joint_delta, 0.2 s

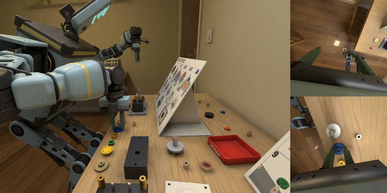R joints 107 63 -81 126 -99 90 -27, 421 -275 20, 0 0 -100, 100 -1 0, 28. L joints 136 66 -74 109 105 -114 47, 448 363 248, 0 0 -100, 0 -100 0, 110. Torso joints 307. Base. Camera 570 -757 297, -6 95 -30, 100 5 -5

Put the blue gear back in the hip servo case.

R500500500500500500500494 B500500500
